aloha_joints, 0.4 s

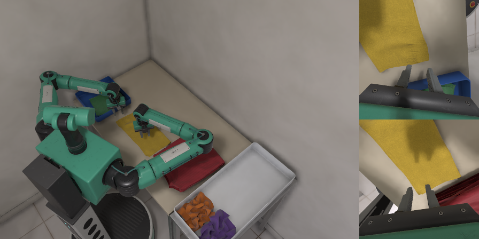R joints 90 28 -92 122 -91 88 46, 433 -50 118, 0 0 -100, 74 -68 0, 30. L joints 85 51 -92 119 -96 86 114, 498 214 80, 0 0 -100, -72 69 0, 37. Torso joints 602. Base. Camera -299 -758 1543, 52 33 -79, 54 -84 0
[1.484, 0.888, -1.611, 2.069, -1.674, 1.501, 1.989, 0.34, 1.568, 0.492, -1.609, 2.124, -1.596, 1.535, 0.806, 0.27, 0.602, 0.000, 0.000, 0.000]

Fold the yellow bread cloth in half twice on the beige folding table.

[1.492, 0.888, -1.606, 2.072, -1.666, 1.512, 1.924, 0.36, 1.568, 0.492, -1.610, 2.124, -1.596, 1.535, 0.805, 0.27, 0.602, 0.000, 0.000, 0.000]
